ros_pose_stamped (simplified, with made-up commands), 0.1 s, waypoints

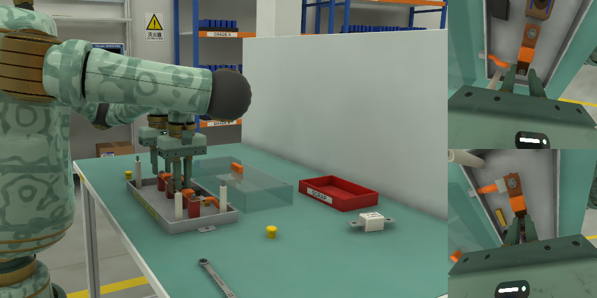R 406 -50 69, 0 0 -100, -100 1 0, 12. L 406 105 67, 0 0 -100, -100 1 0, 26. Base. Camera 23 -1006 392, 45 86 -22, 89 -46 0
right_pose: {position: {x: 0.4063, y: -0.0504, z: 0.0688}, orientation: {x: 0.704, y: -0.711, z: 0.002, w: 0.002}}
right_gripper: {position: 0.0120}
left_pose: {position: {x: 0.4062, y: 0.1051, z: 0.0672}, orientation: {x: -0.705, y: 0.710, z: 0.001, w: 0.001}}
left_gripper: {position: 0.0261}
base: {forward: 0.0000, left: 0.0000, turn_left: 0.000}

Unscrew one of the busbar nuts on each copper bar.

right_pose: {position: {x: 0.4060, y: -0.0502, z: 0.0673}, orientation: {x: 0.705, y: -0.709, z: 0.000, w: 0.002}}
right_gripper: {position: 0.0000}
left_pose: {position: {x: 0.4068, y: 0.1053, z: 0.0670}, orientation: {x: -0.706, y: 0.708, z: 0.001, w: 0.002}}
left_gripper: {position: 0.0001}
base: {forward: 0.0000, left: 0.0004, turn_left: 0.000}
